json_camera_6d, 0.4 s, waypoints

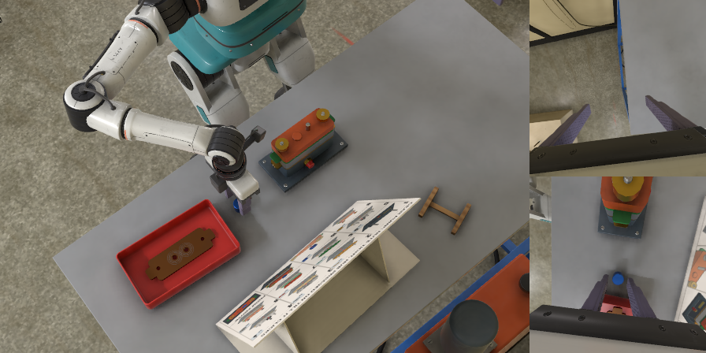R -60 54 1765, 6 44 90, 62 69 -38, 43. L 595 -454 1854, 6 43 90, -76 61 -25, 128. Base. Camera 2562, -6 -43 -90
{"right": {"position": [-0.060, 0.054, 1.765], "rotation": [0.786, -0.574, 0.230, 0.615, 0.692, -0.377], "gripper": 0.043}, "left": {"position": [0.595, -0.454, 1.854], "rotation": [0.651, 0.666, -0.363, -0.757, 0.606, -0.245], "gripper": 0.128}, "base": [0.000, 0.000, 0.000]}

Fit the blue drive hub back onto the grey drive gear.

{"right": {"position": [-0.058, 0.065, 1.786], "rotation": [0.786, -0.574, 0.230, 0.615, 0.692, -0.377], "gripper": 0.043}, "left": {"position": [0.595, -0.454, 1.854], "rotation": [0.651, 0.666, -0.363, -0.757, 0.606, -0.245], "gripper": 0.128}, "base": [0.000, 0.000, 0.000]}
